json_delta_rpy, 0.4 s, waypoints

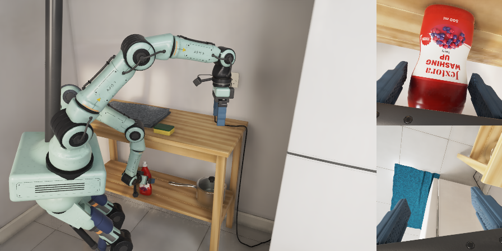R 453 -212 991, 0 0 -100, 34 94 0, 94. L 299 356 401, 54 64 -54, -77 64 0, 94. Camera -43 -1098 1372, 36 85 -38, 93 -38 3

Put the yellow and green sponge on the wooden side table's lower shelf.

{"right": {"position": {"x": -0.1, "y": -0.2, "z": 0.1}}, "left": {"position": {"x": -38.7, "y": -85.1, "z": 35.2}, "rotation": {"roll": -1.8, "pitch": 2.3, "yaw": -1.2}}}
